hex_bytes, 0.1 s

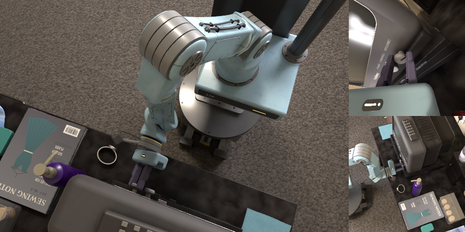R -114 776 61, -36 0 -93, -64 73 25, 26. Camera 874, -1 95 30, 100 1 0

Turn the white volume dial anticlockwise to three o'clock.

8057FE7FB7FA7FD748B71
